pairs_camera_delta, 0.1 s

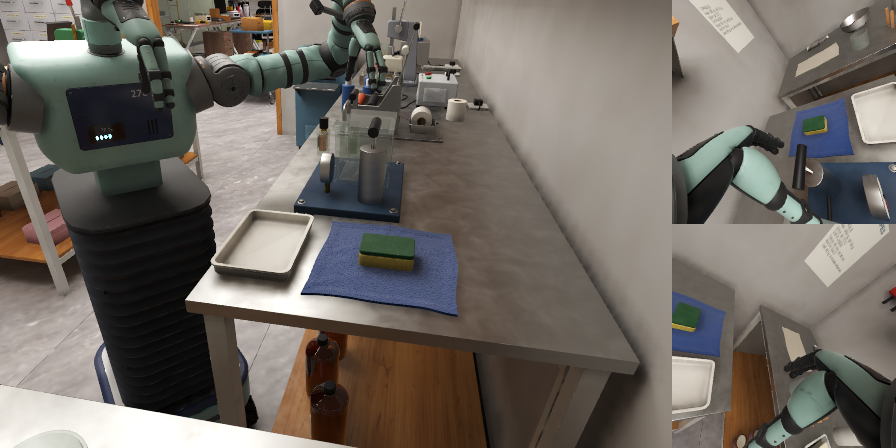R -244 -175 569, -3 87 48, 58 41 -71, 81, tips 13 -10 103, 18 89 104, 3 90 105. L 51 -289 855, -10 87 47, -51 -46 73, 81, tips 13 10 103, 18 -89 104, 3 -90 105. Camera 427, 3 -87 -48

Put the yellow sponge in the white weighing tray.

R: position x=+0 y=+0 z=+0 rotation rx=+0.0 ry=+0.0 rz=-0.1 | L: position x=-4 y=+19 z=-10 rotation rx=-1.2 ry=+1.5 rz=+4.4
